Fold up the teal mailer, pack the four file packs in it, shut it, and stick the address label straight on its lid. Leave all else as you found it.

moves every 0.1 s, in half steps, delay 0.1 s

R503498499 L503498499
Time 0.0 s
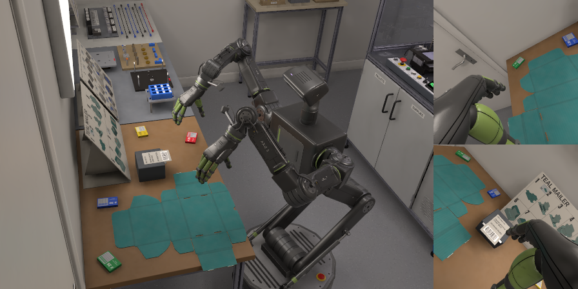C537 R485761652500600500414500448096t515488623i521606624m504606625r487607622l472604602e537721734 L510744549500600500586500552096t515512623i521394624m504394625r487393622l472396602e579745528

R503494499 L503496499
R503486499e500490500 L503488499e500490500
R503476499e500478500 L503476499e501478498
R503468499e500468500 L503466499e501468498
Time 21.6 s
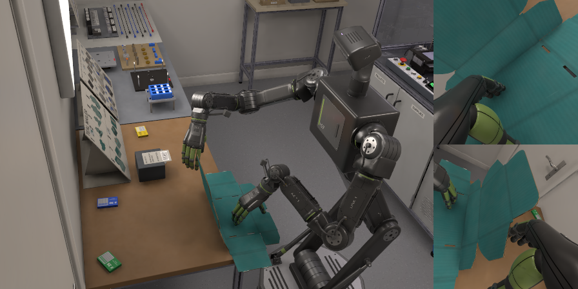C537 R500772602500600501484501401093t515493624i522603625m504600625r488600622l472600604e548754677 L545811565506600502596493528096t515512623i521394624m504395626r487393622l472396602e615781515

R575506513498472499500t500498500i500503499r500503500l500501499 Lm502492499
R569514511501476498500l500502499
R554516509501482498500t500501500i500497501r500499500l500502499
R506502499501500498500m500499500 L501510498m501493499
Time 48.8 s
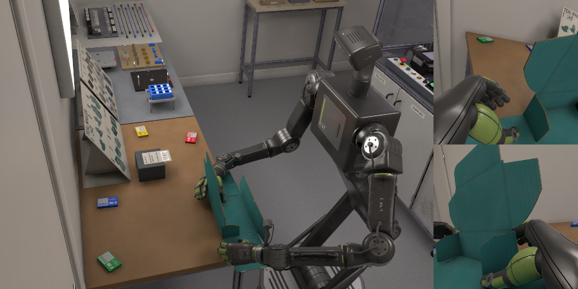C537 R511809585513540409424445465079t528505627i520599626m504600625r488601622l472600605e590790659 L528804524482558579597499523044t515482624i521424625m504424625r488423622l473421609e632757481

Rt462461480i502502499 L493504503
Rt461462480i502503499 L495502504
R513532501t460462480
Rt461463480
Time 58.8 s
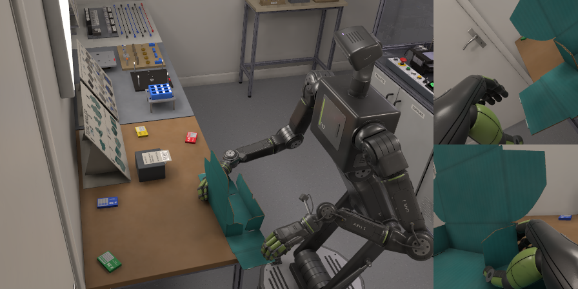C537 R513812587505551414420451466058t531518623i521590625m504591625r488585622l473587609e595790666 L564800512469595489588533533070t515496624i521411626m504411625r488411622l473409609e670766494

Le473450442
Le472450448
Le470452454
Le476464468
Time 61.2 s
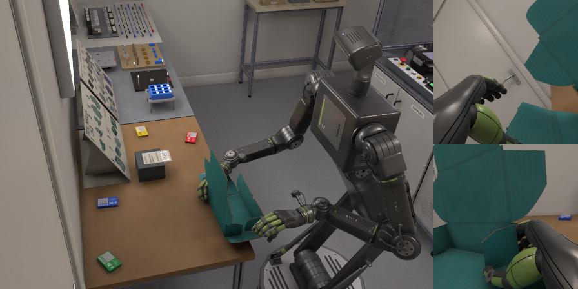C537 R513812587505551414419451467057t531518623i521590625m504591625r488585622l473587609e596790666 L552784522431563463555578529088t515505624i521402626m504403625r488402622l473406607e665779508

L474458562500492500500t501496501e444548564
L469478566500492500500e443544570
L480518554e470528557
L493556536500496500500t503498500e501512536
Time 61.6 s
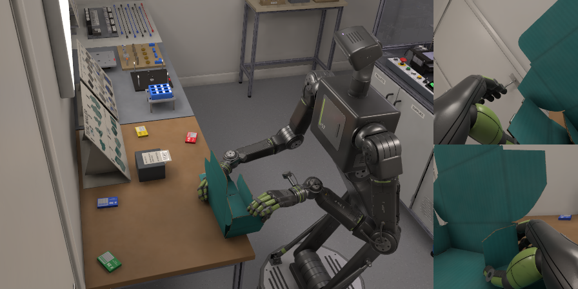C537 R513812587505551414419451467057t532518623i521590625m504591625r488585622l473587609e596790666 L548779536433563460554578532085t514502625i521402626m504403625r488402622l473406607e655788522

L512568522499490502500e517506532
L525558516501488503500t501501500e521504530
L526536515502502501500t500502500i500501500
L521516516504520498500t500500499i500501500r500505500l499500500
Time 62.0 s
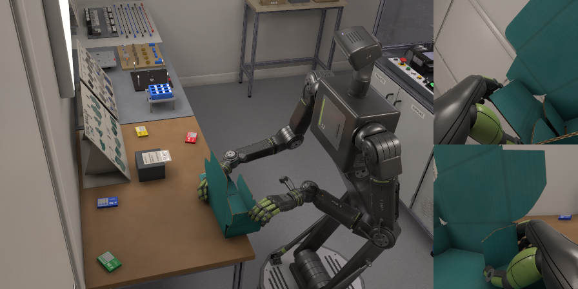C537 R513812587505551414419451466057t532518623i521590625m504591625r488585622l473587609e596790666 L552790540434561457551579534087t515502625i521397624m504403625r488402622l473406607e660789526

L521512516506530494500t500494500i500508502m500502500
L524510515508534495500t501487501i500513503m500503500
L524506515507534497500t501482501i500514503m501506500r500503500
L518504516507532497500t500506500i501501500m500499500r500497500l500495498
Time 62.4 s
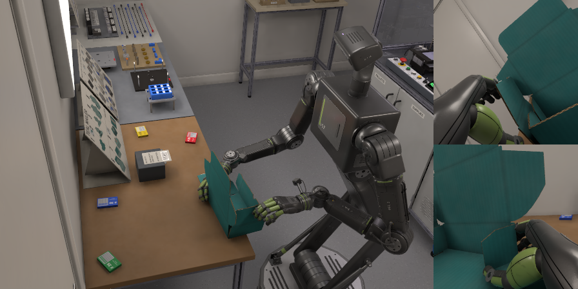C537 R513812586505551414420451466057t532518623i521590625m504591625r488585622l473587609e596790666 L557792544428565476560576525069t516491626i520407626m504406625r488407622l472408608e666782513

L510504518504530500500i501496499m500498500r500496500
L502502518502528504500i501494498
L501504520501528506500i501496499
L498504522501528506500t500498499i500502500m500503500r500503500l500502501
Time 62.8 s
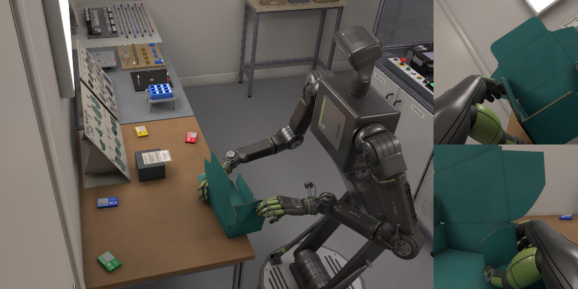C537 R513812586505551414420451466057t532518623i521590625m504591625r488585622l473587609e596790666 L558793549423564494563577513084t515502625i521403625m504404625r488403622l472403606e668776504

L488508526499528502500t500498499i500504500
L479508529495528497500t500497500i500506501m500505500r500505500l500504502
L475508520493530496500t500499500i501502500m500501500e465486466
L476506508493530496500t500490501i501506501m500503500r500505500l500505502e463476457
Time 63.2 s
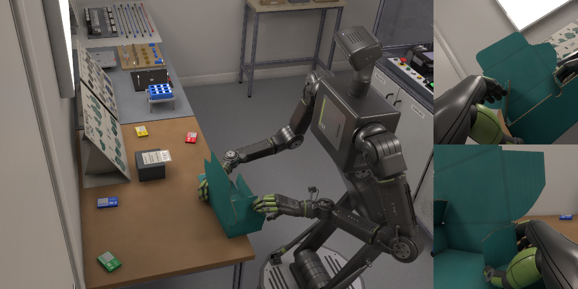C537 R513812586505551414420451466057t532518623i521590625m504591625r488585622l473587609e596790666 L555795555424564509564577497077t515499625i520407625m504408625r488408622l473407608e663774498

L477504499493530496500t501475499i501512500m500506499l500503501
L478504498495526497500t502462495i500520500m500510499r500504500l500503501
L485502497497516498500t501474497i500513500m500507500
L492500497t499492499i500505500m500501500
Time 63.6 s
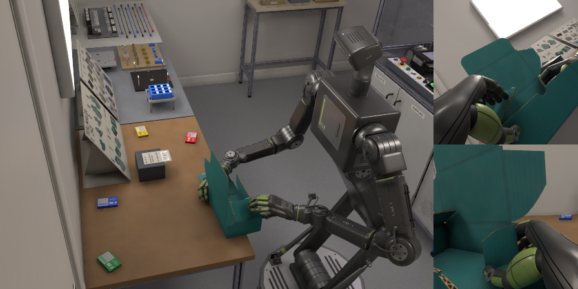C537 R513812586505551414419451467057t532518623i521590625m504591625r488585622l473587609e596790666 L552796555428567520564575482039t518472623i520421626m504417625r488413622l473412610e657769491

Lt498507501i501497500m500497500
Lt498513501i501493500m500495500
Lt498518501i501491500m500495500
Lt499513500i501498499m500501500r500502500l499499499
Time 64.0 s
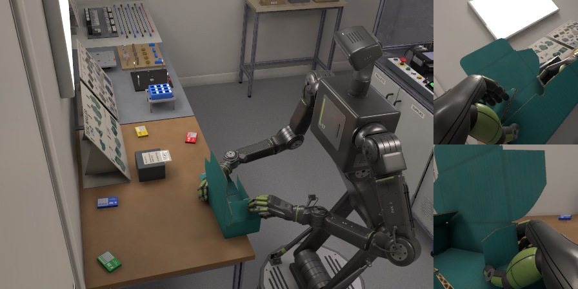C537 R513812586505551414419451467057t532518623i521590625m504591625r488585622l473587609e596790666 L551796555428566520564575482055t516484624i521415626m504412625r488413622l473412610e657769491

Lt499510500i500497500m500500501r500499500l499498499
Li500498500
L494500501497500493500i500499500r500499500
L490502501490500482500
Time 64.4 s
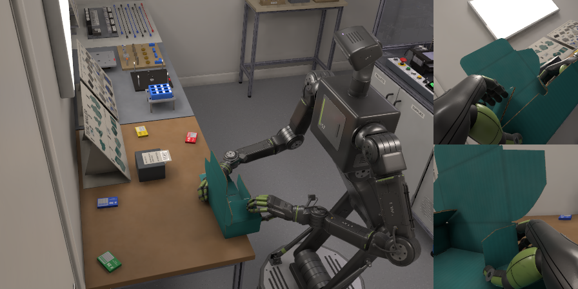C537 R513812586505551414419451467057t532518623i521590625m504591625r488585622l473587609e596790666 L551796555429568520565574481066t515493624i521412625m504412626r488412622l473414610e656768490

L487504501484498473500t500497500m500501499l499500499
L487508501480498468500t500492500i500503500m500502499r500505500l499501499
L488510500480498468500l499501499
L490510501479496470500t500492499i500504500m500502500r500505500l499500498
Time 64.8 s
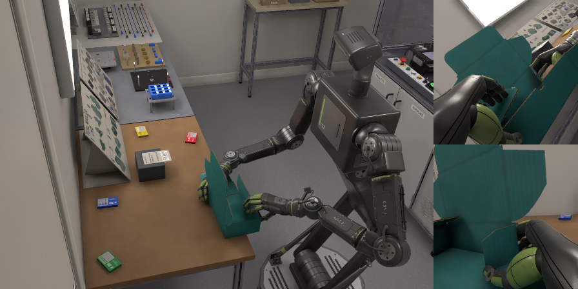C537 R513812586505551414419451467057t532518623i521590625m504591625r488585622l473587609e596790666 L549798555445583509579555474061t516489625i521413625m504414625r488416622l473418611e642763484

L493508503479492474500t499494499i500505500m500503500r500503500l499500498
L493508503476488478500t499494499i500505500m500504500r500503500l500501498
L493508503475486479500t499495500i500505500m500504500r500504500l500502499
L493508503475486479500m500504500r500504500
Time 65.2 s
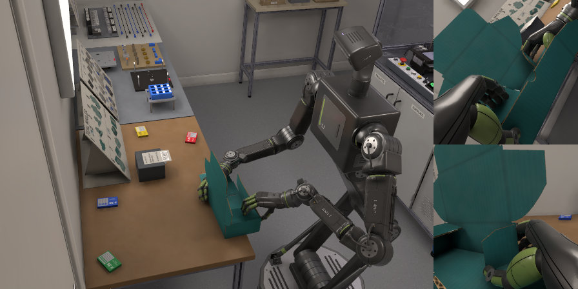C537 R513812586505551414419451467057t532518623i521590625m504591625r488585622l473587609e596790666 L548800555461591490590535473051t516484624i521418625m504417625r488420622l473419609e630766488

L493508503471486482500t500498500e440522537
L494510501469486485500t500501500i500500501m500501500r500499500l500499500e441522543
L496510500469486485500t499504500i500499500r500496500l500497500e447522545
L496510500469486485500t499505500i500499500m500500501l500496500
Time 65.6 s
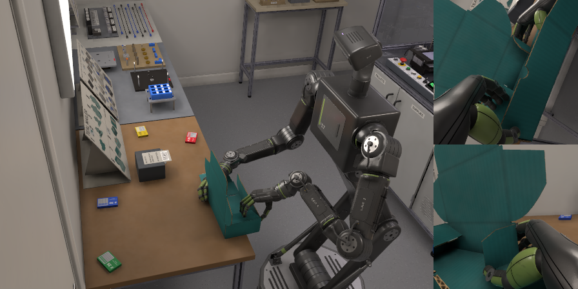C537 R513812586505550414419451467057t532518623i521590625m504591625r488585622l473587609e596790666 L548801555474590466595519477050t516484624i521419626m504418624r488421622l473419609e618771497

L497508498470486488500m500501501
L495508497470486488500
L495508497476488489500m499501501
L498504496
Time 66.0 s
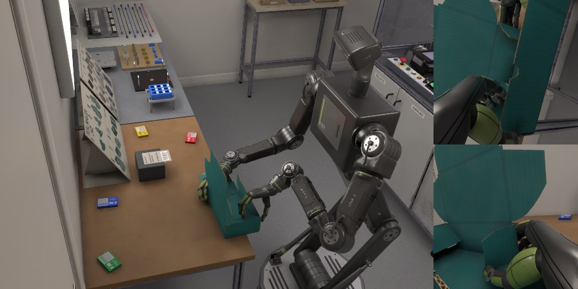C537 R513812586505550414419451467057t532518623i521590625m504591625r488585622l473587609e596790666 L548802555486583446598506483054t515488624i521419625m505419625r488419622l473416609e608774507

L500502496497496498500
hold
hold
L514502493t500510500i500490500m499489500r500489500l500490499
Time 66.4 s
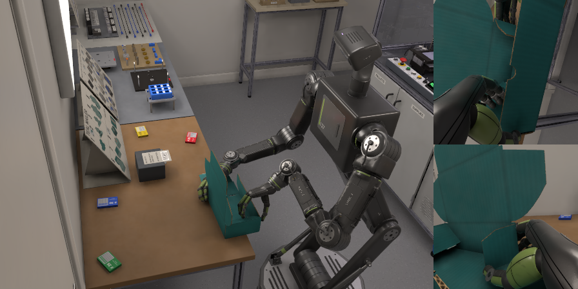C537 R513812586505550414419451467057t532518623i521590625m504591625r488585622l473587609e596790666 L548802555487582444599504484055t515488624i521419625m504418625r488419622l473416609e608774508

L528504490502502501500t500506500i500494500m499492500r500494500l500495500
L524506485499514502500t500516500i500484500m499482499r500485500l499487496
L511504479497528501500t500513500i500488500m499484499r500488500l500492496
L501502477497532501500m499486499l499490496e522464440
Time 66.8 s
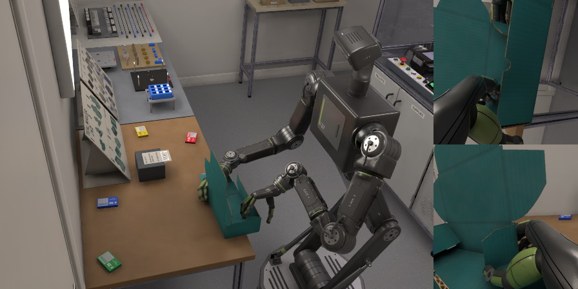C537 R513812586505551414419451467057t532518623i521590625m504591625r488585622l473587609e596790666 L552803553480581445596505472087t515503624i521403626m503399625r488404622l472404607e613772502

L497502479496534502500i500495499m500496500
L494502480496536502500m501504500
L493502481497536501500t500498500i500501500m501507501r500501500l499500500
L488502482497536501500i500503500m501506500l500501500
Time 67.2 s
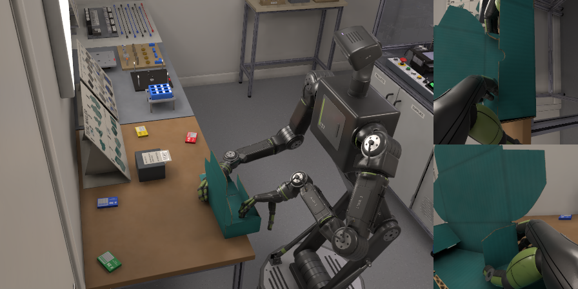C537 R513812586505551414419451467057t532518623i521590625m504591625r488585622l473587609e596790666 L550803549465579449585504448094t515506624i521398625m504397625r488400622l472400605e617764490

L484500485496534502500t501494501i500505501m500501500r500504500l500503501
L481500485496534502500t501492502i500505502m500500501
L474500488496536500500t500491501i500507501m500502500r500505500l500503502
L473502490496536500500
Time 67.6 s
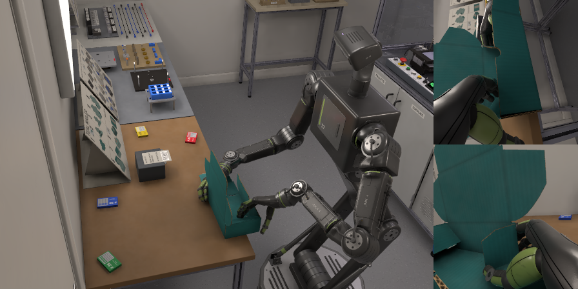C537 R513812586505551414419451467057t532518623i521590625m504591625r488585622l473587609e596790666 L545803546452576457568502427083t515498626i521402626m504399626r488404622l472403606e620755482

L474500493496536502500t500497500m500502500
L475500494496536502500t500498499i500503500m500502500r500502500l500502501
L477500495497534501500t500498500i500503501r500503500l500502501
L477500495497536501500t500498500i500503500m500502500l500502501e485454483
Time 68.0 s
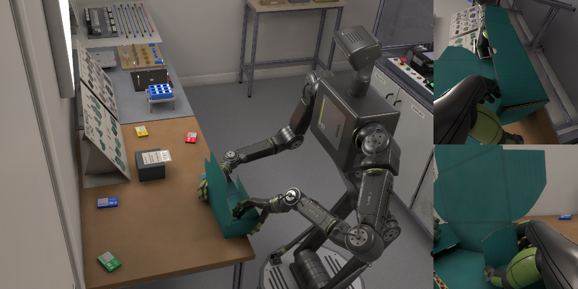C537 R513812586505551414419451467057t532518623i521590625m504591625r488585622l473587609e596790666 L540803546441574469547500411075t515494625i521406626m504402625r488407622l472406607e619748478

L477502495497534501500t500497500i500504500m500503500r500503500l500503501
L480522494499520502500i500504500
L484542492r500502500
L491534487t500498499i500504500m500503500r500503500l500502501
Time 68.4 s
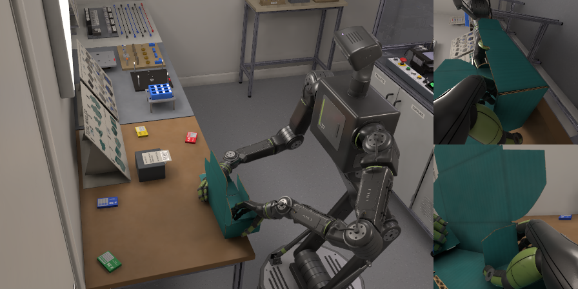C537 R513812586505551414419451467057t532518623i521590625m504591625r488585622l473587609e596790666 L535808545436573478532499405069t515491625i521409626m504405625r488410622l472409608e616744477

L496514483t500497499i500504500
L498498484i500505500m500503500r500503500l500503501
L499492487t500496500i500507500m500504500r500504500l500504500
L498492492t500495500i500508500m500505500r500504500l500504500
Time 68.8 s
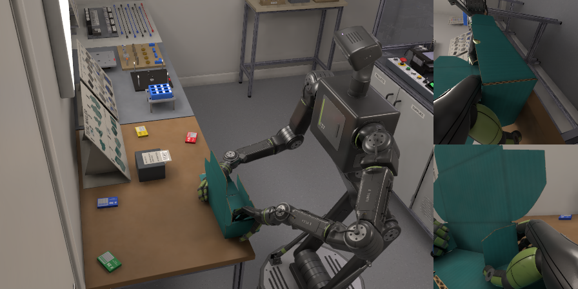C537 R513812586505551414419451467057t532518623i521590625m504591625r488585622l473587609e596790666 L535809542436573478532499405063t515488624i521411625m504409625r488414622l472412610e618743477

L497492493t500494500i500509500m500505500r500504500l500503500
L497494493t500493499i500509500m500505500r500504500l500503500
L498496496t500492499i499510500m500505500r500504500l500504500
Lt500491499i499510500m500505500r500505500l500505500
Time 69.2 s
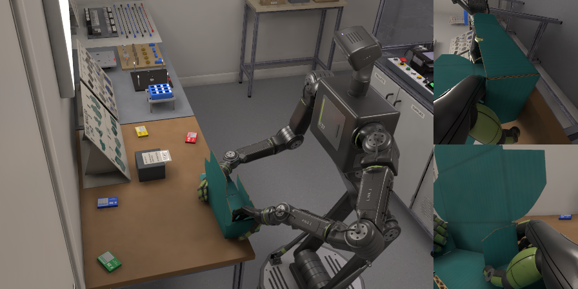C537 R513812586505551414419451467057t532518623i521590625m504591625r488585622l473587609e596790666 L534808541436573478532499405049t515480624i521417626m504415625r488419622l473417609e617742476

Lt501491499i499511499m500505500r500505500l500504500
Lt501491499i500511499m500506500r500505500l500504500
Lt501491498i500513498m500506499r500505500l500505500
Lt500492498i500514498m500506499r500505500l500505500
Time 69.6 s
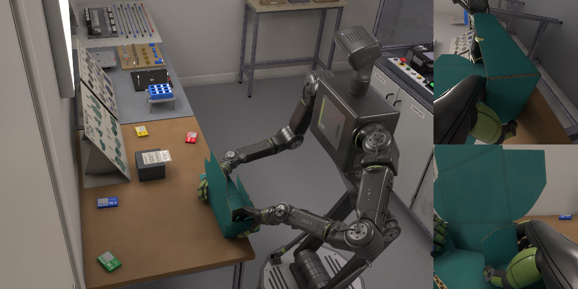C537 R513813586505551414419451467057t532518623i521590625m504591625r488585622l473587609e596790666 L534808541436573478532499405033t516469622i521420626m504422625r488425622l473423609e617742476

L500500496t500492498i499515498m500506499r500504500l500505500
Lt500493498i499516498m500505499r500504500l500504500
Lt500493498i499516497m500505499l500503500
Lt500494498i500517497m500505499r499503500l500503500
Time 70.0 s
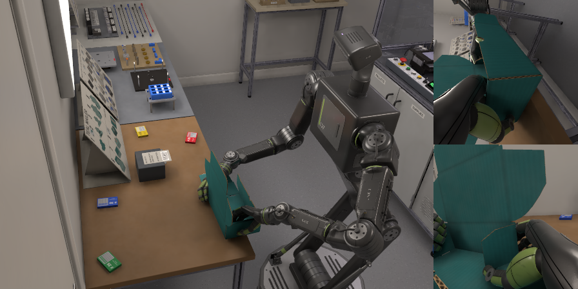C537 R513813586505551414419451467057t533518623i521590625m504591625r488585622l473587609e596790666 L534808542436573478531500405020t516461620i521424625m504427624r488430622l473428609e617742476

Lt501493498i500517497m500505499r499503500
L498500499t501492498i499518497l500502500
L498502503t501491497i499519496m500505499r500502500l500502500
L497502505502502501500t501488495i499519496m500505499r500502500l500502500
L495500504506506502500t502485494m500505500r500502500l500502500
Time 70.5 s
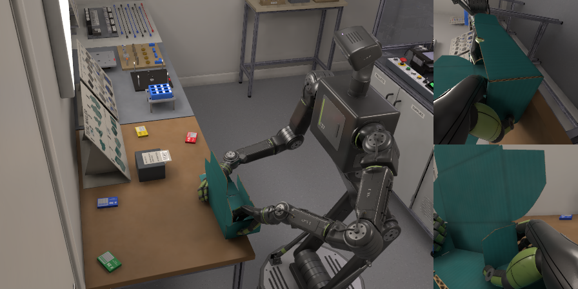C537 R513813586505551414419451467057t532518623i521590625m504591625r488585622l473587609e596790666 L534808542435573478532500405019t516462621i521427626m504430624r487433622l473431609e617743477

L497500501511510502500t502482493i499518496l500502500
L497500501509510504500t502481492r500502500
Lt502479491i499519495m500505499l500502500
Lt502478491i500519495m500506499r500502500l500502500
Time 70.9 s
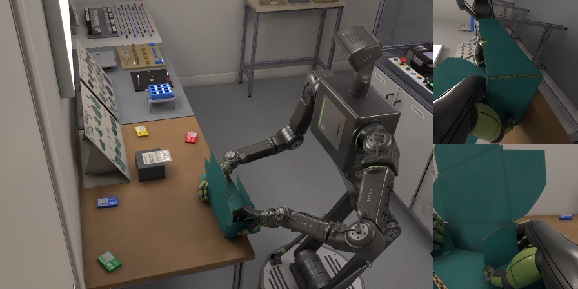C537 R513813586505551414419451467057t532518623i521590625m504591625r488585622l473587609e596790666 L533808542433573486526506404016t516462621i521430626m504432625r487435622l473433609e618742476

Lt503478491r501505498
Lt503477490i499518495m500505499r501505498l500502500
Lt503476489i499517495m501505499r501505498l500503500
Lt503475488i499516495m501505499
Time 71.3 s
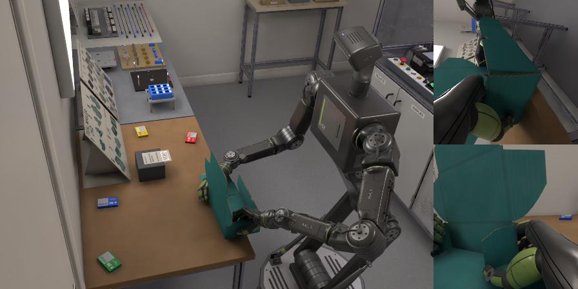C537 R513813586505551414419451467057t532518623i521590625m504591625r488585622l473587609e596790666 L533808541433573486526505404005t516458620i521439624m504437624r488438621l473435609e618741476

L498498511503502499500t503475487m500506498l500503500
Lt504474486
L497498512t504473485i499514495
L497498512500500500500m500506498l500503499
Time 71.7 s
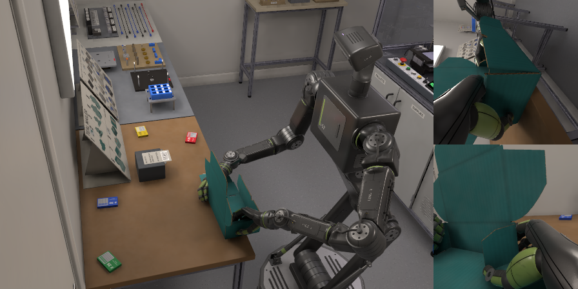C537 R513813586505551414419451467057t532518623i521590625m504591625r488585622l473587609e596790666 L533808541433573487526506404004t516457621i521439625m504438624r488438621l473437610e618741476

L496502509494494498500t504472484i499515495
L497506505486486496500t505471482m501506497
L497512505484484495500t505470482i500516494
L500520504487486494500t505469481i500517493m501507497l501502500
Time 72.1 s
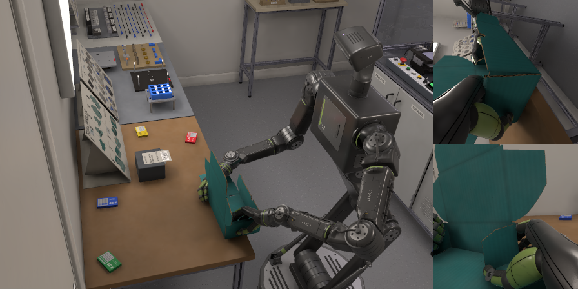C537 R513813586505551414419451467057t532519623i521590625m504591625r488585622l473587609e596790665 L534808541436573477532498405004t516457620i520439625m504438624r488438621l472438609e616743477

L498526503489488495500
L498530503490488493500t505471483i499521491
L499530502l500502500
hold
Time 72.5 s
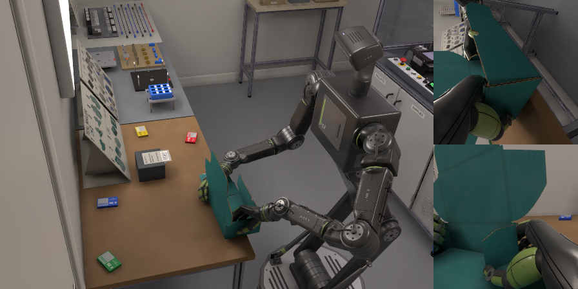C537 R513812586504551414420451467056t532519623i521591625m504591625r488585622l473587609e596790665 L533808542439572467539491408004t515458621i523440624m504439623r488439620l473440609e614746479

hold
L501514498502502497500t505471484i496518492l500499500
L502502497507506497500t504478490i497513495m500504499
L502500501506506494500t501492497i500505498m500502499r500501500l500500499
